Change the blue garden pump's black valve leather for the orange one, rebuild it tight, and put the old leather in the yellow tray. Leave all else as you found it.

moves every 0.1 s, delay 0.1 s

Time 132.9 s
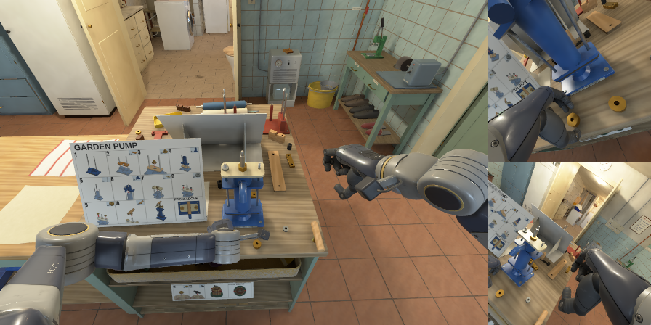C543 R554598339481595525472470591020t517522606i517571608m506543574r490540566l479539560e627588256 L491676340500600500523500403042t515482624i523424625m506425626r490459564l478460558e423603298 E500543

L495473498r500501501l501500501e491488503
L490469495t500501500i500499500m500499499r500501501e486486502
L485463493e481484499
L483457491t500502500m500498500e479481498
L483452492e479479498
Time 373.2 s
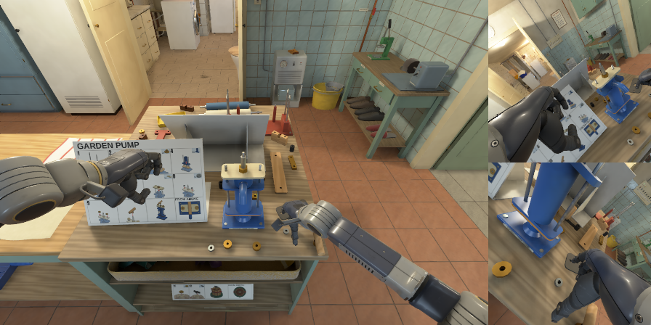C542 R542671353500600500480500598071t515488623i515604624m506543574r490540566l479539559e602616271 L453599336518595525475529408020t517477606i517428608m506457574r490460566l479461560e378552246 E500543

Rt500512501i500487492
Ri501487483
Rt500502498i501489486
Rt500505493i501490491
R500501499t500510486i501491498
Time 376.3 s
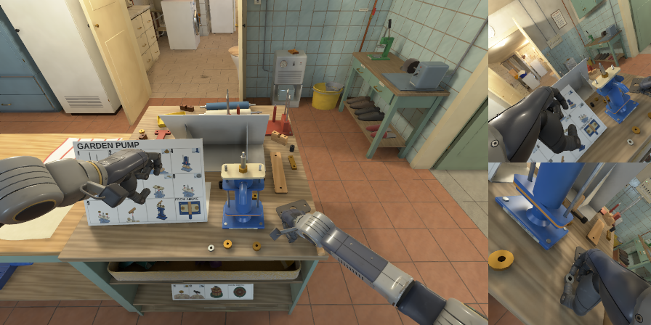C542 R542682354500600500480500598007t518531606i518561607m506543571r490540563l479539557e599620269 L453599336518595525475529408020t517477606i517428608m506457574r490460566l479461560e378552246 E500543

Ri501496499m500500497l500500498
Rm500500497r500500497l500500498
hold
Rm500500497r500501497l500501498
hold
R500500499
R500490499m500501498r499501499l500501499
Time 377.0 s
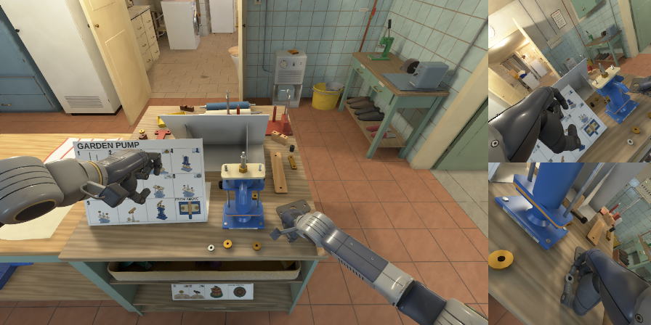C542 R542682354500600500480500598006t518531606i518562607m506544566r490541558l479540553e599620269 L453599336518595525475529408020t517477606i517428608m506457574r490460566l479461560e378552246 E500543

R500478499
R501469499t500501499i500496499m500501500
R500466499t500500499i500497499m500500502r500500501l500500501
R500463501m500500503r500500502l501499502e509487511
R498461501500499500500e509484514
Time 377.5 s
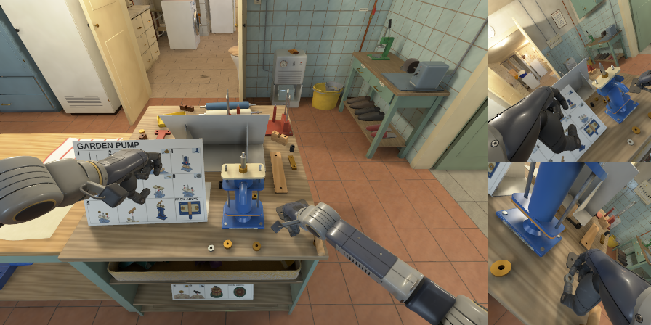C542 R542671354500600500480500598007t518531606i518562608m506545564r490542557l478541552e601617270 L453599336518595525475529408020t517477606i517428608m506457574r490460566l479461560e378552246 E500543

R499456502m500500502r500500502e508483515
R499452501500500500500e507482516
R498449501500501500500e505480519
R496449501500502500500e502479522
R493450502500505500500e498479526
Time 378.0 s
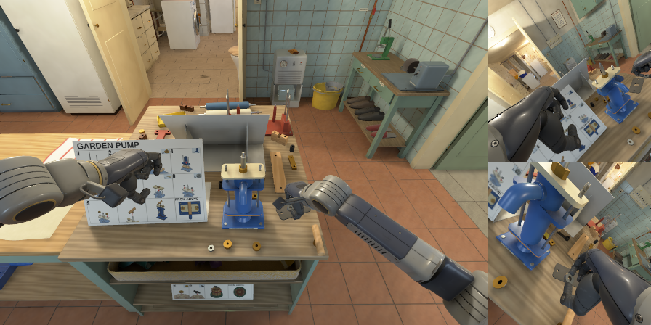C543 R541646355500600501480499598008t518531606i518562608m506544567r490541560l479540554e606608278 L453599336518595525475529408020t517477606i517428608m506457574r490460566l479461560e378552246 E500543

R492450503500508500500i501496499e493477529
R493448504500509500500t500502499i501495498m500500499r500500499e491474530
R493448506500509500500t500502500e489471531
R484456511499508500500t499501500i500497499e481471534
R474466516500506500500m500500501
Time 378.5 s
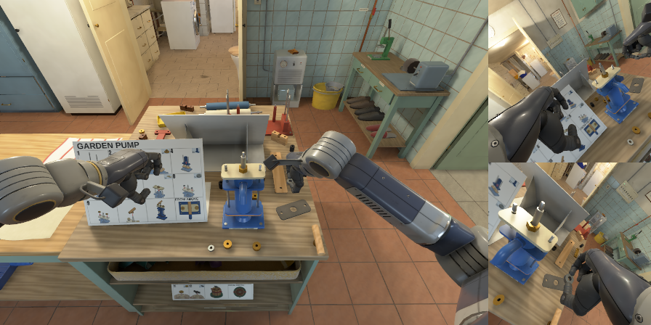C543 R537619357500600501494499600007t518531606i518561608m506544567r490541559l479540554e603595293 L453599336518595525475529408020t517477606i517428608m506457574r490460566l479461560e378552246 E500543

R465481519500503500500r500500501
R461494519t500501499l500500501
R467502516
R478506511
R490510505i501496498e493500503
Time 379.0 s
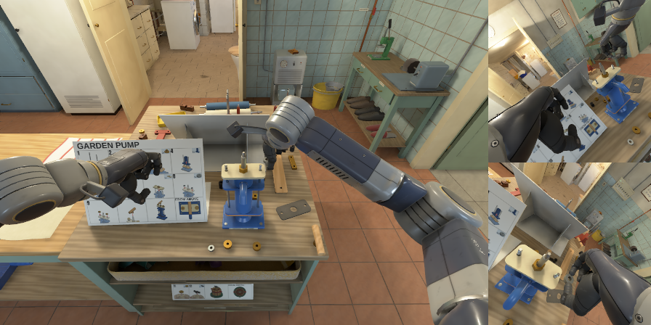C543 R520610367500600499499501600007t517531607i518561608m506544568r490541560l479540555e586586307 L453599336518595525475529408020t517477606i517428608m506457574r490460566l479461560e379552245 E500543

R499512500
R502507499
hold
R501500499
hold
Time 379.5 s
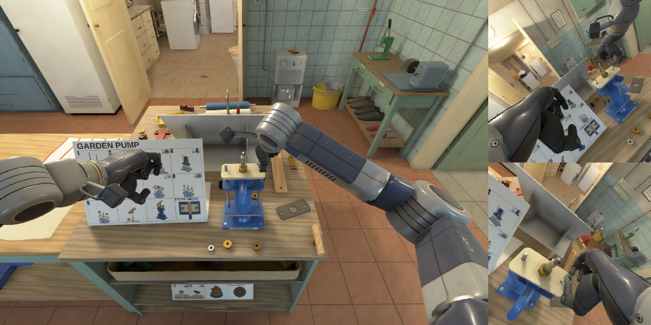C543 R516614369500600500499500600007t517531607i518561608m506544568r490541560l478540555e584587308 L453599336518595526475529408020t517477606i517428608m506457574r490460566l479461560e378552245 E500543

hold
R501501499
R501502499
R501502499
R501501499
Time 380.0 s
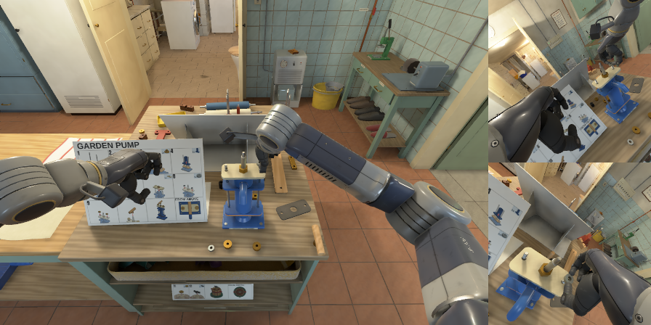C543 R517615369500600500499500600007t517531607i518561608m506544568r490541560l478540555e585587308 L453599336518595525475529408020t517477606i517428608m506457574r490460566l479461560e378552245 E500543

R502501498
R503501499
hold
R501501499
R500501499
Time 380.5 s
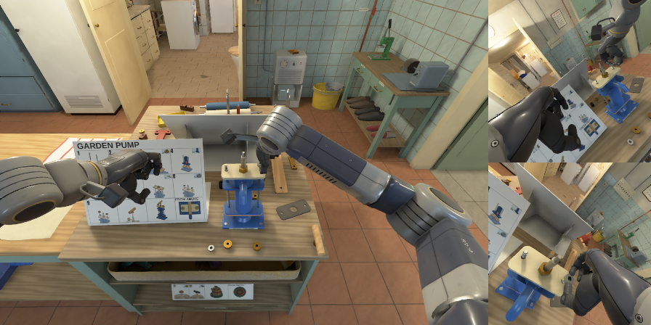C543 R517616369500600500499500600007t517531607i518561608m506544568r490541560l478540555e585588307 L453599336518595525475529408020t517477606i517428608m506457574r490460566l479461560e378552245 E500543

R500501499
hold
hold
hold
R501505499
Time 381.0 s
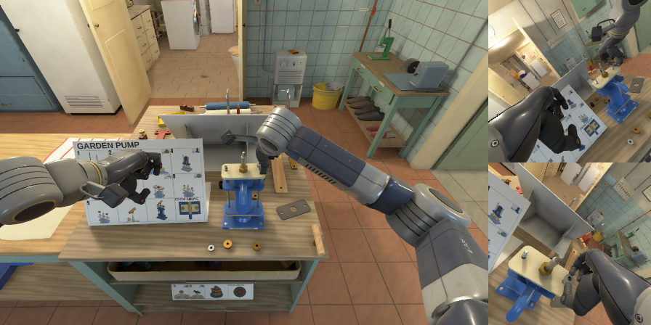C543 R517616369500600500499500600007t517531607i518561608m506544568r490541560l478540555e585588307 L453599336518595525475529408020t517477606i517428608m506457574r490460566l479461560e378552245 E500543

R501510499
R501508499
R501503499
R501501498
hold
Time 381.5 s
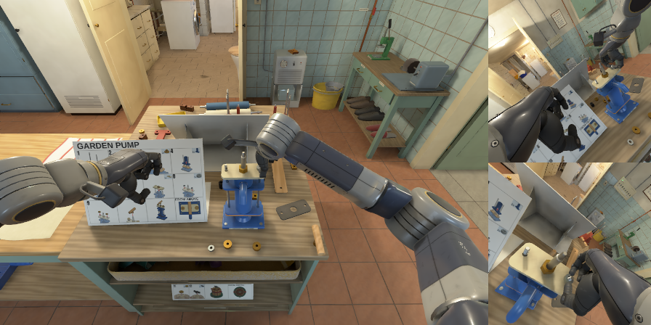C543 R517620369500600500499500600007t517531607i518561608m506544568r490541560l478540555e585590307 L453599336518595525475529408020t517477606i517428608m506457574r490460566l479461560e378552245 E500543

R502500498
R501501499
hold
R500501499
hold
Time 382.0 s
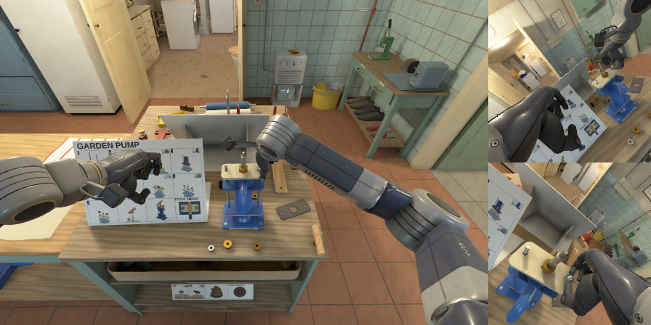C543 R517620369500600500499500600007t517531607i518561608m506544568r490541560l478540555e585590306 L453599336518595525475529408020t517477606i517428608m506457574r490460566l479461560e378552245 E500543

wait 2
Ri500498499
Rt500499500i500499500
Rt500498500i500502500
Rt500497501i500503500
Rt500496501i500504500
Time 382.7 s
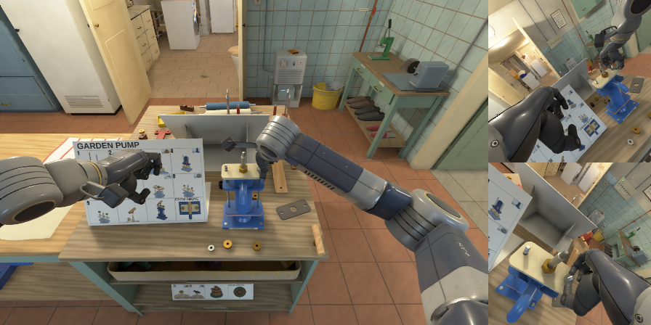C543 R517621369500600500499500600009t517530607i518562608m506544568r490541560l478540555e585591306 L453599336518595525475529408020t517477606i517428608m506457574r490460566l479461560e378552245 E500543

Rt499492501i499508500m500500502r500500501l500500501
Rt499494499i499508500m500499504r500500502l500499502
Rm500499505l501498503
Rr500500502l501499503
Rm500500503r500500502
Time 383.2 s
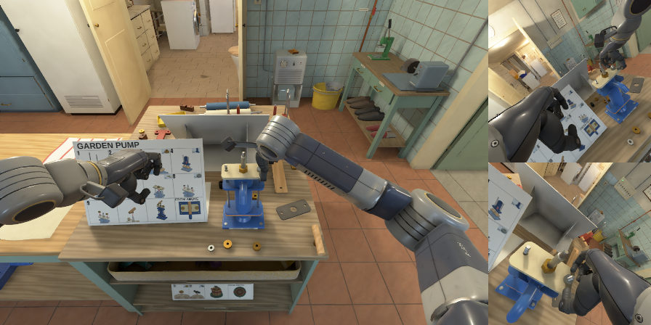C543 R517621369500600500499500600021t517522607i517571608m506543571r490541562l478539557e585590306 L453599336518595525475529408020t517477606i517428608m506457574r490460566l479461560e378552245 E500543

R501494498r500500502
R501484498r500500502l500500501
R503479494t500499500i499501499l500500501
R507481487r500499501
R513485476t499497500i499503500r500499501e514496495
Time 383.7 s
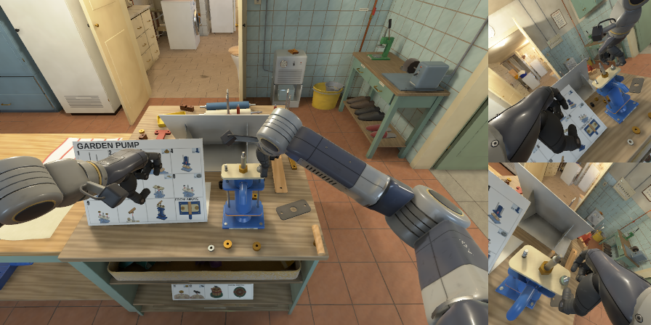C543 R517615368500600500499500600022t517521606i517572608m506543574r490541565l479539559e585588307 L453599336518595525475529408020t517477606i517428608m506457574r490460566l479461560e378552245 E500543

R519490463t500497500e523501488
R523499456500499500500t500496500i500504500e526510481
R521513455500496500500i500503500e526519475
R514526461499492500500e523523472
R506536470499489499500e518525471
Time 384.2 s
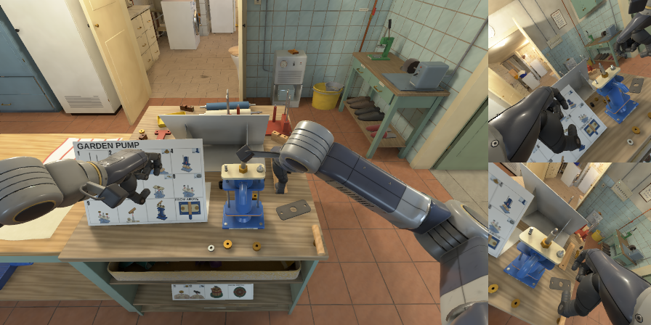C542 R527613349500600501497499600028t517517607i516577608m506543574r490540566l479539559e597592299 L453599336518595525475529408020t517477606i517428608m506457574r490460566l479461560e378552245 E500543

R499542476499488499500e514526471
R495546478499487500500e511525470
R493547481500488500500e508523471
R492548485500491500500e503521475
R489549492500494500500e497519483
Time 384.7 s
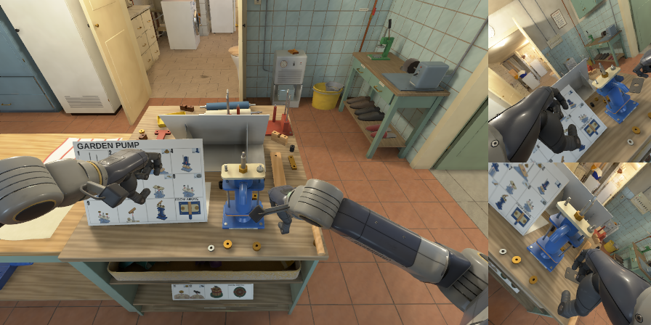C543 R526636336501600500475500597029t516517607i516578608m506543574r490540566l479539559e604606283 L453599336518595525475529408020t517477606i517428608m506457574r490460566l479461560e378552246 E500543

R486549501e490518492
R483545505e485516498
R483540505e483514500
R485532504e485511501
R489523504
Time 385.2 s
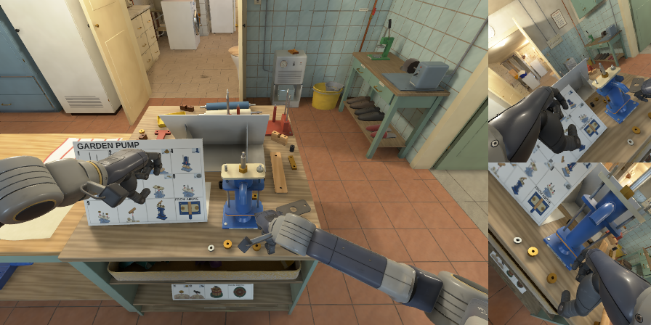C543 R518662336501600500470500595029t516517607i516578608m506543574r490540566l479539559e598615279 L453599336518595525475529408020t517477606i517428608m506457574r490460566l479461560e378552246 E500543

R494513503
R498505501
hold
hold
hold
Rt500498504i500503505m500500504
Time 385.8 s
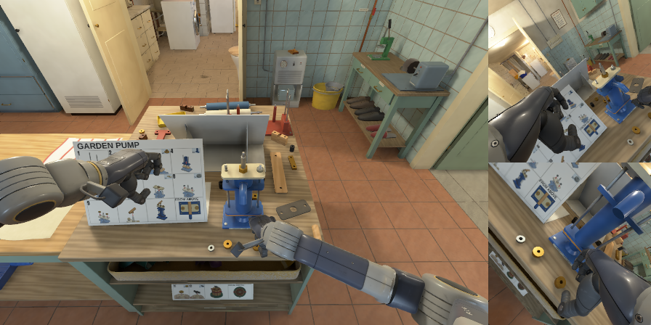C542 R515669338501600500470500595029t516517607i516578608m506543574r490540566l479539559e595617279 L453599336518595525475529408020t517477606i517428608m506457574r490460566l479461560e378552246 E500543

Rt503491512i501512514m499504522
Rt500482516i502522516m498525542
Rt498475512i504523510m499549544
Rt499481506i505512504m500558529
Rt499489500i506504500m502538509
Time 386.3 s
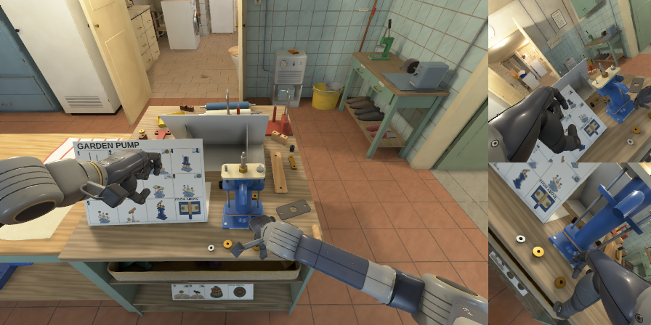C542 R515669338501600500470500595080t516495624i519603624m504576621r490540566l479539559e595617279 L453599336518595525475529408020t517477606i517428608m506457574r490460566l479461560e378552246 E500543

Rt499496499i504502500m502520501
hold
hold
Rm500501500
hold
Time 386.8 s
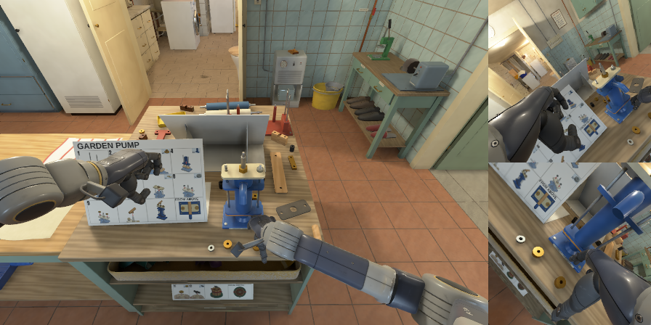C542 R515669338501600500470500595096t515488623i524605624m507606626r490540566l479539559e595617279 L453599336518595525475529408020t517477606i517428608m506457574r490460566l479461560e378552246 E500543

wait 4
R501505499t500508502i500496501m500497500
R501510499t500517502i500488501m500488500
R501508499t500516501i500488501
R501504500t500512500i500492499m500489500
R500506501t500509500i500492499m500488500
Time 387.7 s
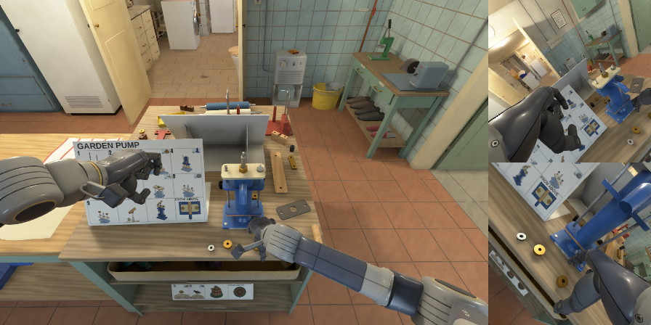C542 R515671338501600500470500595084t515499625i523596627m506599626r490540566l479539559e594618278 L453599336518595525475529408020t517477606i517428608m506457574r490460566l479461560e378552246 E500543

R499509501t500513500i500490500m500488500
R499511501500500501500t500507500i500488500m500488500
R500510501i500489500m500493500
R500506501t500502500i500495500m500495500
Ri500497500m500496500
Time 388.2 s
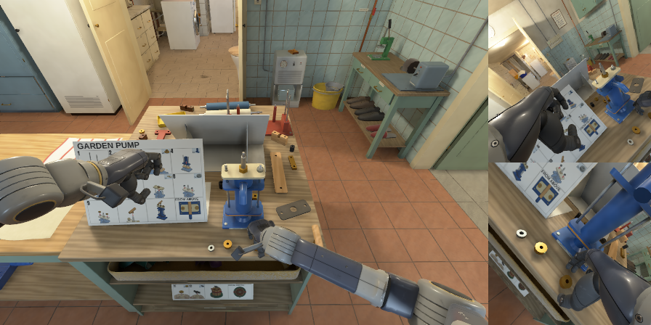C542 R515677339500600500470500595051t515514625i523580626m506580626r490540566l479539559e593619278 L453599336518595525475529408020t517477606i517428608m506457574r490460566l479461560e378552246 E500543

Rt500503500
Rt500503499i500496499m500497499
Rt500502500i500496500m500496500
Rt500504500i500495500m500495500
Rt500504500i500496500m500495500
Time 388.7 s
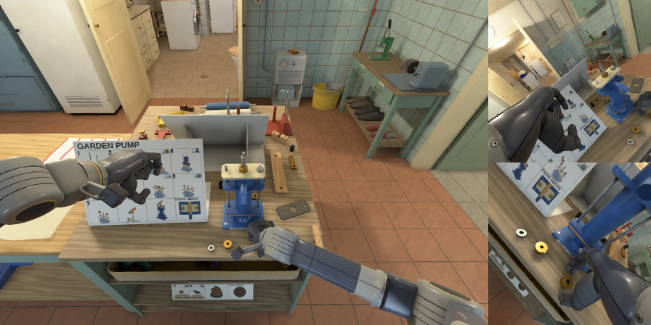C542 R514677339500600500470500595042t515518624i523574625m506575625r490540566l479539559e593619278 L453599336518595525475529408020t517477606i517428608m506457574r490460566l479461560e378552246 E500543

Rt500504500i500495500m500495500
Rt500504500i500495500m500495500
Rt500504500i500496500m500495500
Rt500504500i500495500m500495500
Rt500504500i500495500m500495500
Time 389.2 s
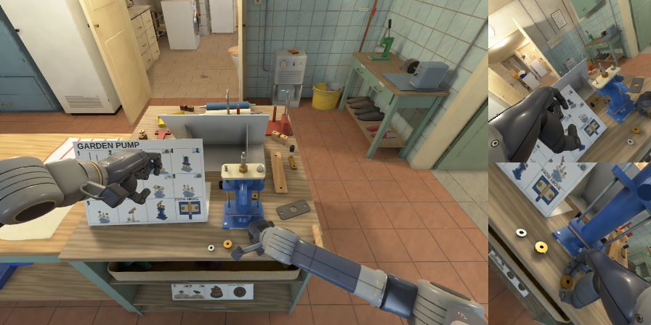C542 R514677339500600500470500595029t515523624i523567625m506567625r490540566l479539559e593619278 L453599336518595525475529408020t517477606i517428608m506457574r490460566l479461560e378552246 E500543

Rt500505500i500495500m500495500
Rt499500500i500495500m500497500
Rt500506499i500498499m500497499
Rt501514496i499495498m500494497r500500498l500500498
Rt502523493i499492497m499491496r500500497l501500497
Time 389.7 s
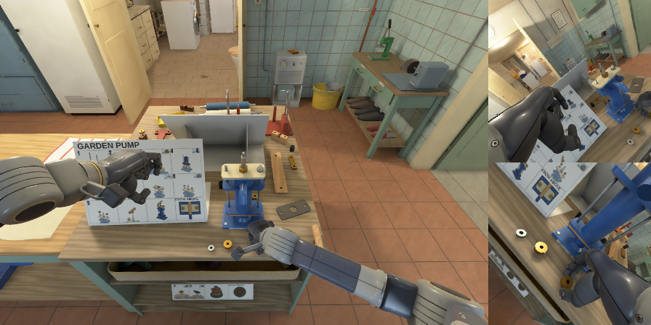C542 R514677339500600500470500595023t515525625i524562626m506563626r490540566l479539559e593619278 L453599336518595525475529408020t517477606i517428608m506457574r490460566l479461560e378552246 E500543

Rt502522493i498491497m499491496
Rt502522494i498489497m499489496r500500497l501501497
Rt502521494r500500497
Rl500500498
Rm500489495r500500497l500500498
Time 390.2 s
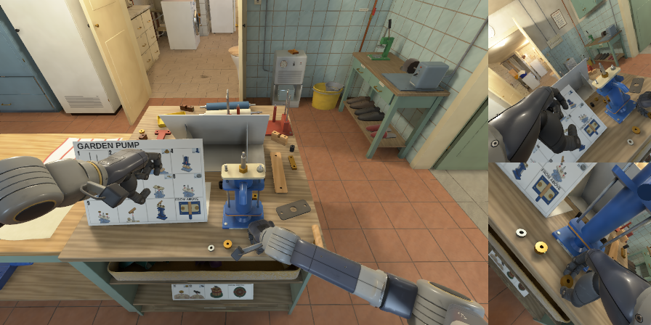C542 R514677339500600500470500595020t515528624i523563625m505563625r490540562l479540555e593619278 L453599336518595525475529408020t517477606i517428608m506457574r490460566l479461560e378552246 E500543

R501498498
R503489496r500501497l500501498
R505479495e509493503
R507473494
R509469494r499501498l500501499
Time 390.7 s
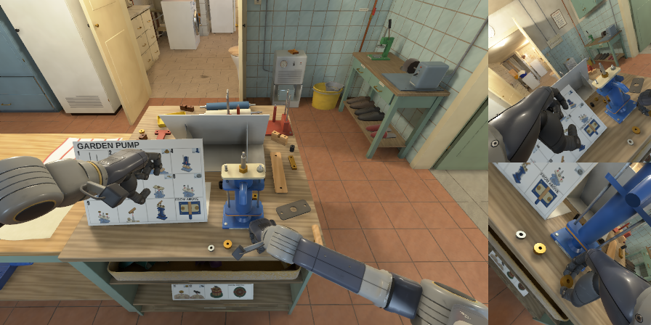C542 R515672338500600500470500595020t515528624i523563626m506563625r490541558l479540553e595618278 L453599336518595525475529408020t517477606i517428608m506457574r490460566l479461560e378552246 E500543

R512463495
R516459496e516484504
R517455495t501521493r500502499l500501499e517481505
R517453494500499500500e516480505
R515452499500495500500
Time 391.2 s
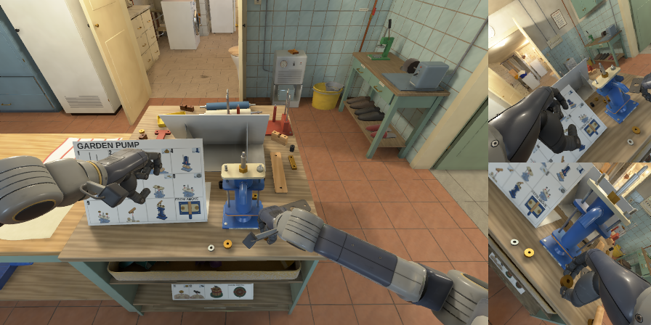C542 R522652336500600500470499595020t515528624i523563625m506563625r490542556l478542551e602611279 L453599336518595525475529408020t517477606i517428608m506457574r490460566l479461560e378552246 E500543

R512452505500490500500
R507454510500486500500
R503456513500484500500
R502457515499483500500e506468518
R503456516499483500500e504468517
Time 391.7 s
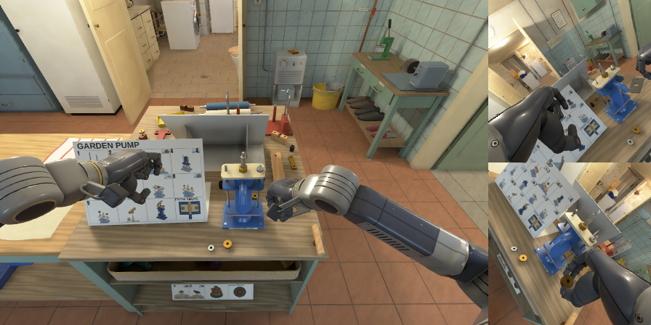C542 R527627339500600501452499588020t515528624i523563625m506563625r490543556l478542551e609598284 L453599336518595525475529408020t517477606i517428608m506457574r490460566l479461560e378552246 E500543

R502457516500483500500e500472516
R499461517501484500500e496475517
R490472526500489500500e486480523
R481485534500494501500e475485528
R476494538e470489528
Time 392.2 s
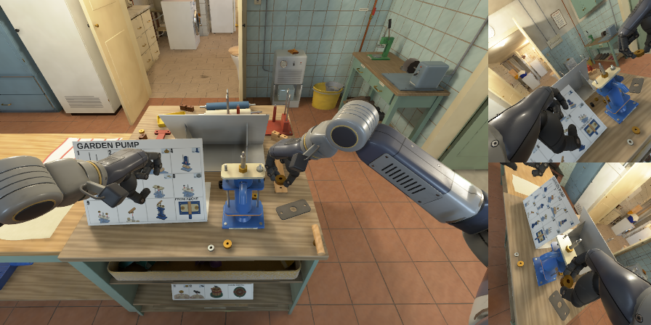C542 R527607349500600501430500572020t515528624i523563625m506563625r490543556l478542551e607582295 L453599336518595526475530408020t517477606i517428608m506457574r490460566l479461560e378552246 E500543

R476499536e471491524
R481501528
R488504519
R496508509
R500511501
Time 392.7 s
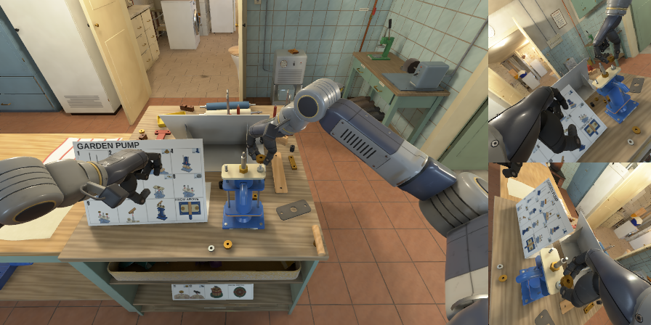C543 R515606367500600500428500569020t515528624i523563625m506563625r490543556l478542551e594578305 L453599336518595525475529408020t517477606i517428608m506457574r490460566l479461560e379552245 E500543

R502508498
hold
R501500499
hold
hold
R502500500
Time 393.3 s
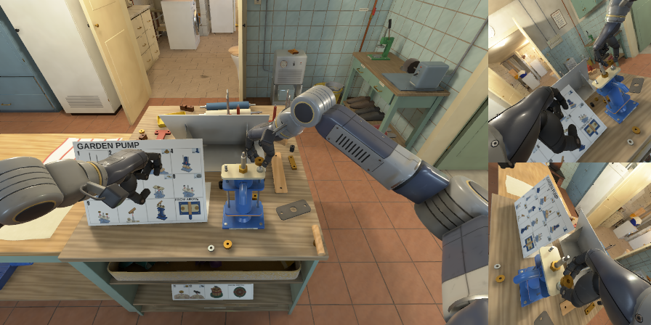C543 R515609368500600500428499569020t515528624i523563625m506563625r490543556l478542551e594581305 L453599336518595525475529408020t517477606i517428608m506457574r490460566l479461560e378552245 E500543

R504500501
hold
hold
R501499498500500499500
hold
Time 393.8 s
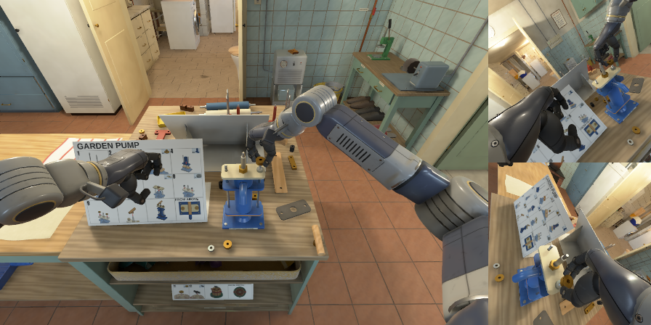C543 R516609369500600500428500569020t515528624i523563625m506563625r490543556l478542551e594581305 L453599336518595525475529408020t517477606i517428608m506457574r490460566l479461560e378552245 E500543

hold
R501500499
R501501498
hold
hold
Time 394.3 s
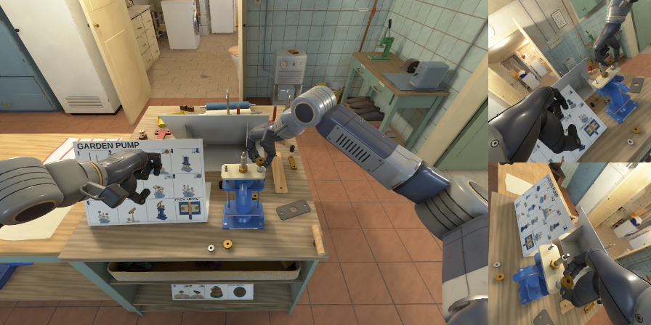C543 R516610368501600500428500569020t515528624i523563625m506563625r490543556l478542551e594581305 L453599336518595525475529408020t517477606i517428608m506457574r490460566l479461560e378552245 E500543

hold
R500500499500500501500
R500501499
R501501498
R501501497
R501501498
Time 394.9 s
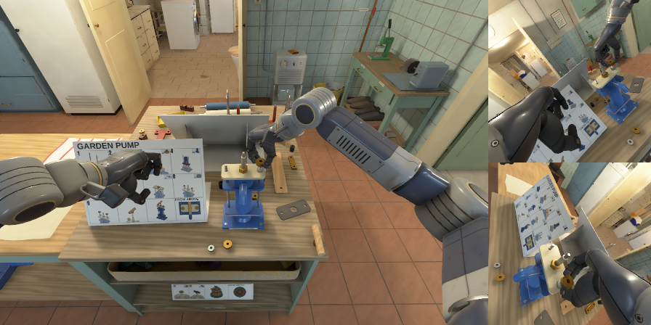C543 R516610368500600500428500569020t515528624i523563625m506563625r490543556l478542551e594581305 L453599336518595525475529408020t517477606i517428608m506457574r490460566l479461560e378552245 E500543

R502501499
R502501500
R501501500t500520494i498488496
R500501499
R500501499
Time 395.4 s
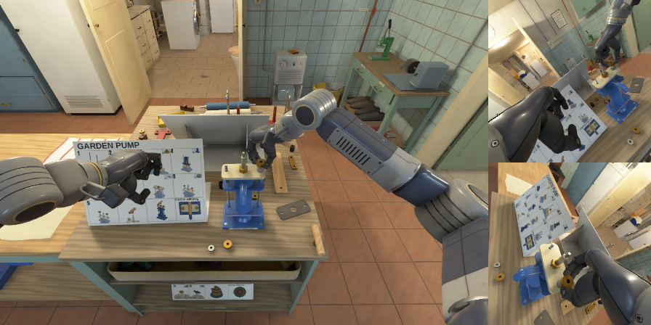C543 R516611369500600500428500569020t515528624i523562625m506563625r490543556l478542551e594582305 L453599336518595525475529408020t517477606i517428608m506457574r490460566l479461560e378552245 E500543

hold
R501500499
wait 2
R501503499
R502507498500502500500
R502506498500515500500
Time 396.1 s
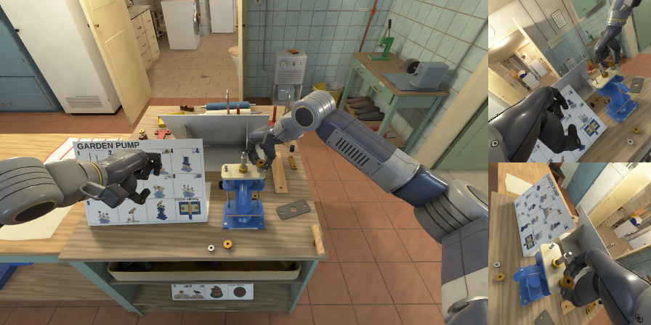C543 R516612369500600500428500569020t514527624i523562625m506563625r490543556l478542551e594583305 L453599336518595525475529408020t517477606i517428608m506457574r490460566l479461560e378552245 E500543

R502504499499530499500e500494502
R502504499499537499500t503521494m500490496e494492506
R502504499499538500500e487494509
R503503499499538500500e482494511
R503503499499539499500
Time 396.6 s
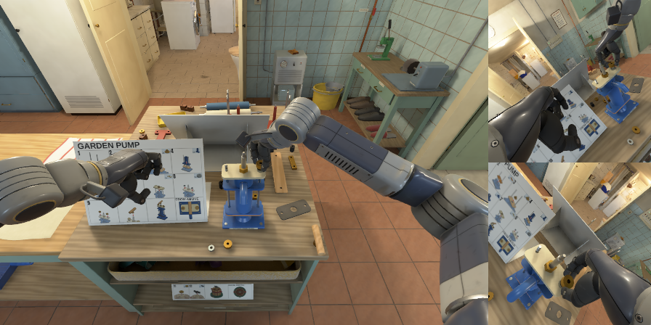C542 R516613369499600500470500595020t513527624i523562625m506563625r490543556l478542551e592580307 L453599336518595525475530408020t517477606i517428608m506457574r490460566l479461560e379552246 E500543

R502503499500539499500
R503503498500539499500e468495513
R503504498499539499500
R502503498499536500500
R502501498500523500500
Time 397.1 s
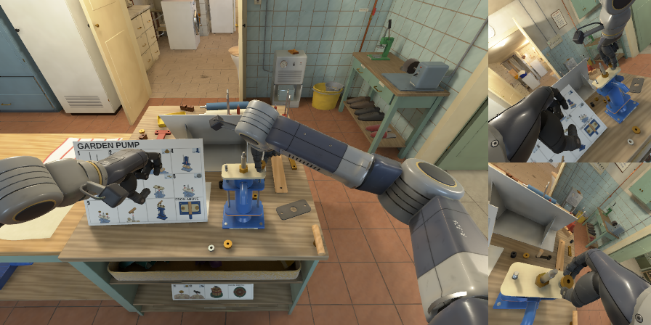C542 R516613369499600500533500594020t514527624i523562625m506563625r490543556l478542551e577577313 L453599336518595526475530408020t517477606i517428608m506457574r490460566l479461560e379552246 E500543

R502499499
Rt504521493
R502499499
hold
hold
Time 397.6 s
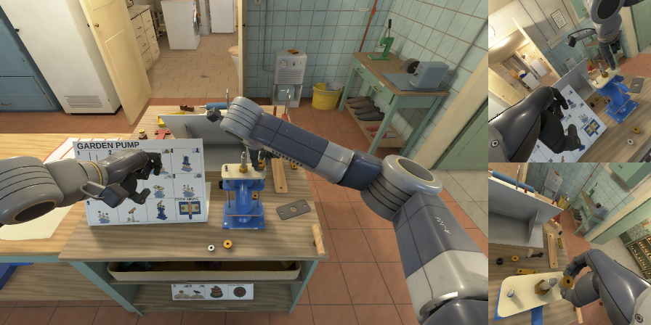C543 R516613369499600500557500582020t514527624i523562625m506562625r490543556l478542551e571577314 L453599336518595525475529408020t517477606i517428608m506457574r490460566l479461560e379552245 E500543

R501499499500481500500e519498496
R501499499500461500500
R501499498500453500500
R500500498500452500500e536506485
R500500498500452501500
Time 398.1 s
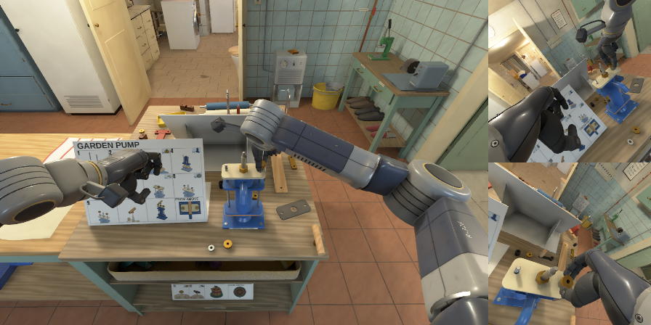C543 R516612369500600500515500599020t516527624i523562625m506562625r490543556l478542551e583578311 L453599336518595526475530408020t517477606i517428608m506457574r490460566l479461560e379552245 E500543

R500499498500452501500
R500499497500452501500
R501500498501456501500e508506494
R501502498501472501500t500521494
R501504498500492501500
